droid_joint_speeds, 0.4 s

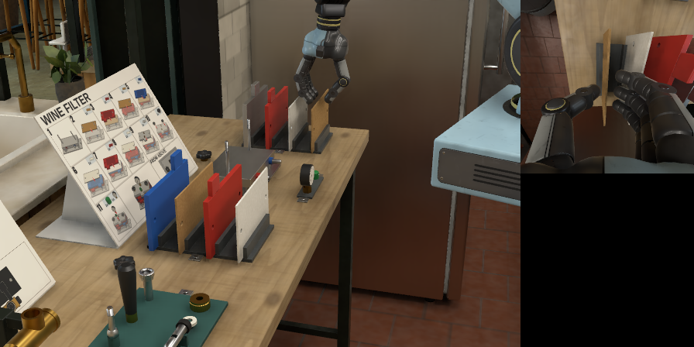R joints 27 46 -3 92 11 39 -56, 723 -347 140, 10 4 -99, 94 31 10, 22, tips 0 -24 176, 30 22 178, 0 22 178, -30 22 178. Torso joints 629. Camera -209 1205 684, 54 -74 -39, -81 -58 -2

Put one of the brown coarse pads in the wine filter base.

[0.01, 0.06, 0.01, 0.00, 0.00, -0.06, -0.01, 0.85, 0.000, 0.000, 0.000, 0.000, 0.000, 0.000, 0.000, 0.000, 0.000, 0.000, 0.000, 0.000, 0.000]
